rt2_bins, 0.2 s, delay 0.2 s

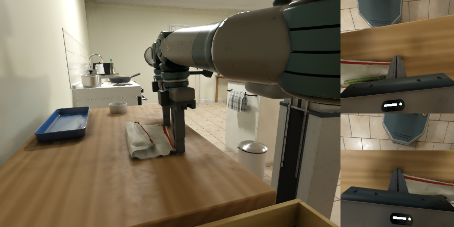R 476 -3 14, -4 -1 -100, -6 100 -1, 2. L 464 241 13, -5 -1 -100, -20 98 0, 2. Base. Camera 539 742 235, -10 -96 -24, -99 11 -2

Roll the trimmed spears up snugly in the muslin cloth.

0 131 129 134 127 129 129 249 128 128 133 128 128 126 249 128 128 128
